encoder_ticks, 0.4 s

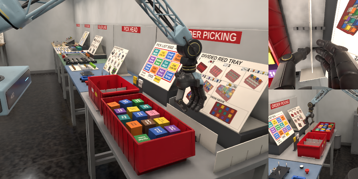R joints -4 51 -4 83 5 38 -8, 876 19 146, 14 1 -99, 99 9 14, 17, tips 0 -21 175, 30 18 178, 0 19 178, -30 19 178. Torso joints 629. Base. Camera 380 -726 508, 27 91 -31, 96 -28 2
2006,2630,2003,2990,2108,2483,1962,17,0,-21,175,30,18,178,0,19,178,-30,19,178,629,0,0,2048

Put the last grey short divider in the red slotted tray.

1845,2612,1881,3033,2104,2401,2302,14,0,-20,175,30,18,178,0,19,178,-30,18,178,629,0,0,2048
